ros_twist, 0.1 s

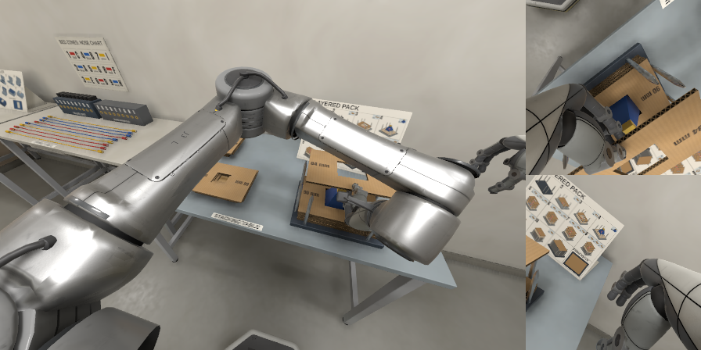R 580 -435 263, 8 1 -100, 99 -8 8, 56, tips 13 15 134, 26 87 135, 7 87 135, -11 43 71. L 512 -140 204, 99 -4 -10, 10 -1 99, 2, tips 16 -37 134, 26 -55 135, 6 -55 134, -12 -46 60. Base. Head 14 41. Camera 136 17 554, 73 19 -66, 25 -97 0

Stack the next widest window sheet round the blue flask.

right_twist: {linear: {x: 0.002, y: 0.003, z: 0.000}, angular: {x: 0.00, y: 0.00, z: 0.00}}
right_gripper: {position: 0.056}
right_thumb: {thumb_x: 0.000, thumb_y: 0.000, thumb_z: 0.000}
right_index: {index_x: 0.000, index_y: 0.000, index_z: 0.000}
right_middle: {middle_x: 0.000, middle_y: 0.000, middle_z: 0.000}
right_ring: {ring_x: 0.000, ring_y: 0.000, ring_z: 0.000}
left_twist: {linear: {x: -0.001, y: 0.003, z: -0.113}, angular: {x: 0.02, y: 0.02, z: 0.00}}
left_gripper: {position: 0.000}
left_thumb: {thumb_x: 0.000, thumb_y: 0.000, thumb_z: 0.000}
left_index: {index_x: 0.000, index_y: 0.000, index_z: 0.000}
left_middle: {middle_x: 0.000, middle_y: 0.000, middle_z: 0.000}
left_ring: {ring_x: 0.000, ring_y: 0.000, ring_z: 0.000}
cmd_vel: {linear: {x: 0.000, y: 0.000}, angular: {z: 0.00}}
head: {pan: 0.00, tilt: 0.00}
